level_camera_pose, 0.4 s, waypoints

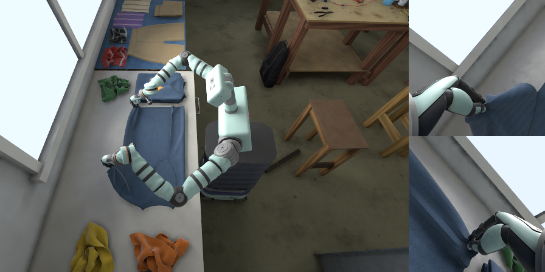R -398 1086 899, -20 98 -2, -98 -20 -6, 0, tips 13 29 105, 18 42 105, 3 41 106. L -409 971 422, -20 98 1, 98 20 -4, 0, tips 13 -31 105, 18 -41 105, 4 -39 106. Base. Camera 1932, 5 85 53, 100 -6 0
R400771475480598498402480494000t500500500i500500500m500500500 L398743356480598501598520496000t500500500i500500500m500500500 B500500500

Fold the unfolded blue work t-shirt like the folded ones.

R401771475476597498403476494000t505539478i497476486m501486491 L406738356477597500597523499000t506461477i497524486m501513491
